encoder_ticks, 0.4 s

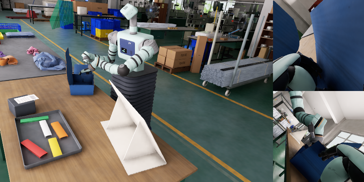R joints -13 25 18 124 122 -78 -44, 343 -246 875, 37 54 -76, 41 63 65, 81, tips 12 -11 103, 18 89 104, 3 90 105. L joints 68 13 -74 93 44 -77 86, 443 -152 827, 8 -10 -99, -81 58 -13, 36, tips 12 -16 104, 18 -64 105, 3 -65 105. Torso joints 230. Base. Camera 1300 1231 1462, -68 -61 -40, -70 71 10
1895,2334,2257,3457,3431,1162,1553,81,12,-11,103,18,89,104,3,90,105,2826,2195,1208,3105,2549,1171,3023,36,12,-16,104,18,-64,105,3,-65,105,230,0,0,2048

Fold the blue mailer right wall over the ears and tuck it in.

1896,2334,2257,3458,3431,1162,1554,81,13,-11,103,18,88,105,3,90,105,2890,2195,1262,3159,2684,1061,3052,39,12,-13,104,18,-64,105,3,-66,105,230,0,0,2048
